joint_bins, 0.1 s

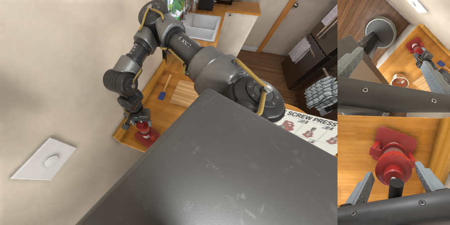R joints 98 22 -116 129 -68 -9 -112, 388 -165 1089, 1 -1 -100, 81 58 0, 78. L joints 160 17 -102 116 -61 63 -113, 309 89 1511, 0 0 -100, 74 -67 0, 110. Torso joints 946. Base. Head -49 57. Camera 96 -52 1628, 36 -41 -84, -75 -66 0

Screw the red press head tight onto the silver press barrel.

127 128 128 128 128 127 85 181 128 128 128 128 128 128 128 255 128 128 128 128 128 128
